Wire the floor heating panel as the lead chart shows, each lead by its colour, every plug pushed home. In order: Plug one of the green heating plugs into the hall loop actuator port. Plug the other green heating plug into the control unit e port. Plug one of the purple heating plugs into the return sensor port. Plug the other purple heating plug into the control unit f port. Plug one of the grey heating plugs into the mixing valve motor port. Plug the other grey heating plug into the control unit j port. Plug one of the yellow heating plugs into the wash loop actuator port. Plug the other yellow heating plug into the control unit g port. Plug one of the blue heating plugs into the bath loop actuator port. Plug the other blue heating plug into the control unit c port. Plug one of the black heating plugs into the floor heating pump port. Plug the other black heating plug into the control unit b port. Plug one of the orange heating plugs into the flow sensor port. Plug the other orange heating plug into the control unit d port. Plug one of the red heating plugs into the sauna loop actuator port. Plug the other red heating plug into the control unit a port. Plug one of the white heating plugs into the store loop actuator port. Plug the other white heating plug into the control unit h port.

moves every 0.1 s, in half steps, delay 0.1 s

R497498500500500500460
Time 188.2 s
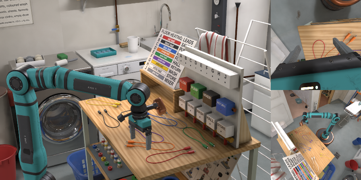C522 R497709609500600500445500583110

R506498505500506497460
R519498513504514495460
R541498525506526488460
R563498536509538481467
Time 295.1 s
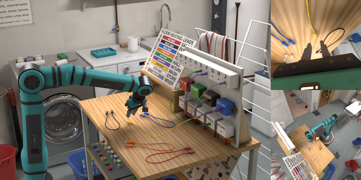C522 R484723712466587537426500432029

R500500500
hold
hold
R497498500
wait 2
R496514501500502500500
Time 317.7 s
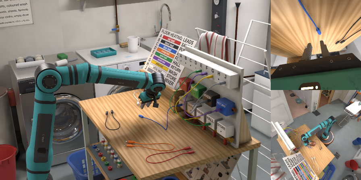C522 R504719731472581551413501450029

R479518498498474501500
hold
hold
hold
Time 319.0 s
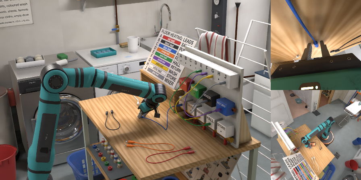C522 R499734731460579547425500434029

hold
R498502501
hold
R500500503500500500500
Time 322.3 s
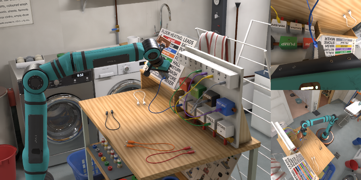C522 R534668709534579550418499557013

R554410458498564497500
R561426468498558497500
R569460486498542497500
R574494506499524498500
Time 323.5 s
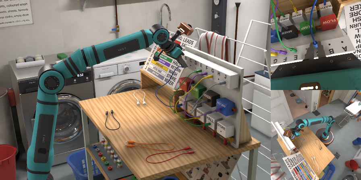C522 R558652703557579525460500591013

R500500503
R502502506
R509502509
R514500509
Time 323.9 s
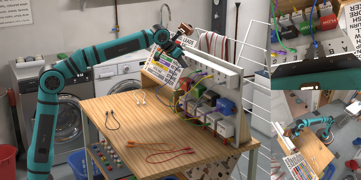C522 R558652703556579525459500591013

R517500510
R517500510
R517500510
R520500510
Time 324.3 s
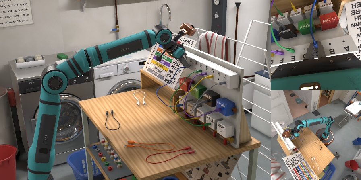C522 R561653705556579525460500591013

R517500510
hold
R509502506
hold
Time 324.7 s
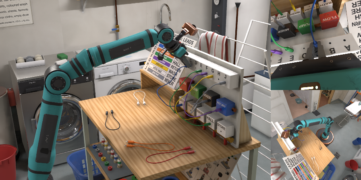C522 R562653705555580524460500591013

hold
R505502504
R501502502502500496516
hold
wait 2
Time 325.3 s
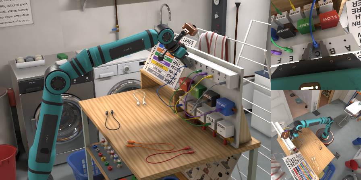C522 R563654706556579525460500591029

R490490497
R482478493
R467464489
R441450484500494500500
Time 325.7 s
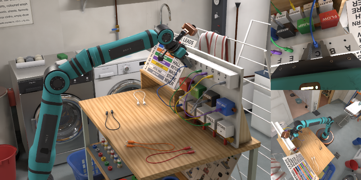C522 R563653705556579525460500591029

R416450487500488500500
R400488509500478500500
R394536535500470500500
R396576554498464501500
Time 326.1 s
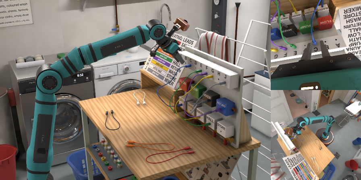C522 R551646703555579528454500589029

R395590557498460501500
R396594554498458501500
R392594552500458503491
R393592554500460503500
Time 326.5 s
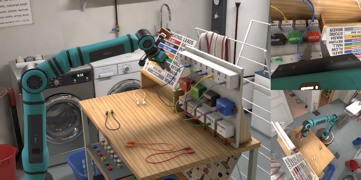C522 R533660713547579539435501576029

R395590557500460503500
R394590558500458503500
R391592555500458503500
R392590552500458503500
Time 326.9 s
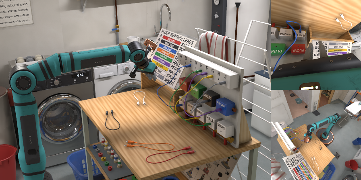C522 R515677723536580549419501558020

R391586550500460503500
R389586549500460503500
R385586547498460501500
R385586547498458501500
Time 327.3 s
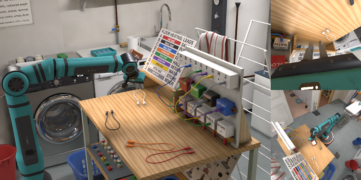C522 R497692732523580555407501537020

R385584547498458501500
R385584552498458504500
R385584557498460504500
R390580556497460502500
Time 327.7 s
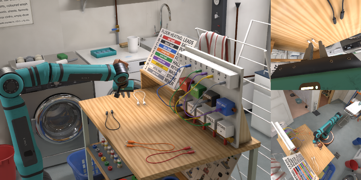C522 R477707741509581558401501514020

R399570552498464501500
R420552539498470501500
R442536525498478501500
R467518512
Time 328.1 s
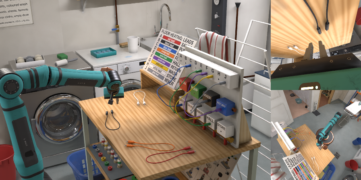C522 R460720750496582557400501492020

hold
R496500501501498502500
hold
R499498498
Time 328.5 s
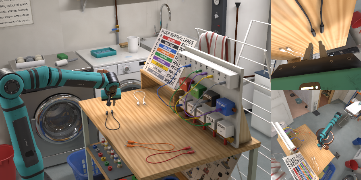C522 R456723751493582556401500487020

hold
hold
R500504497510500500500
R502512496520498503500
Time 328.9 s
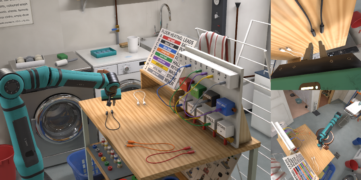C522 R456723751492582557401500487020

R502520496531496505500
R502524496536496506500
R502528493539496506500
R503532490536496506500
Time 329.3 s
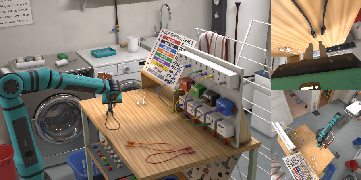C522 R456726751490574566401500485020

R503534490528496504500
R501534494
R500524497506500501500
R497512500
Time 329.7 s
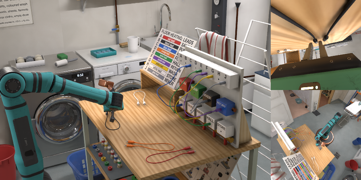C522 R457732750486559580402500482020

hold
R497498500500500500480
hold
hold
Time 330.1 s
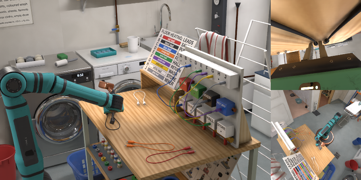C522 R457734750486558580401500483013

hold
R499496498
R499482498
R500464500
R500442500
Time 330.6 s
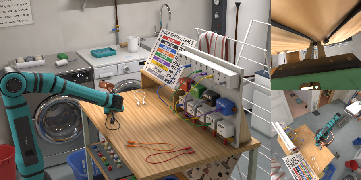C522 R457733750486558580402500483013

R499430498
R497434500
R494446499
R496466501
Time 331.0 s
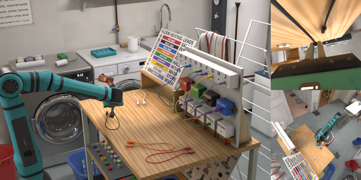C522 R457723750486558580402500483013

hold
hold
hold
R509488489499508496500
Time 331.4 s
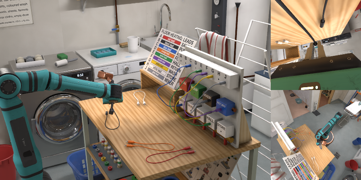C522 R457719750486558580402500483013

R521476475500516490500
R539460454499528481500
R553448441496540474500
R565442430493548470500
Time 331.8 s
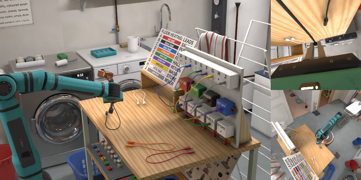C522 R461715745498559581400506493013

R572440422491552467500
R577442419489554468500
R577444419488556469500
R582442415486556471500
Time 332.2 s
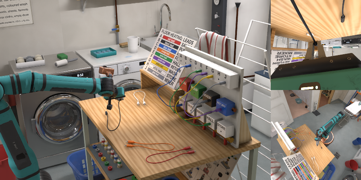C522 R473706732532561573405524521013

R587442412484556472500
R590448407484556475500
R591456404483556477500
R590464399483554480500
